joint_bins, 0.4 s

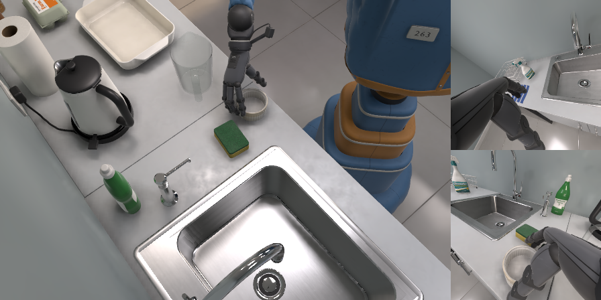R joints 92 140 -133 132 68 -13 32, 200 -456 922, 25 43 -87, 86 -50 -1, 96, tips 17 -13 122, 29 106 123, 6 107 125, -18 107 121. L joints 121 13 -85 105 -97 95 -88, 432 -22 1259, 0 0 -100, -100 0 0, 96, tips 17 13 122, 29 -106 123, 6 -107 125, -18 -107 121. Torso joints 425. Camera 872 -413 1910, -45 -9 -89, -11 99 -4

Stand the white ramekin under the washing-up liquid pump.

148 128 108 124 94 123 150 255 128 128 128 128 128 128 128 128 128 128 128 128 128 128 128 128 128 128 128 255 128 128 128 128 128 128 128 128 128 128 128 128 128
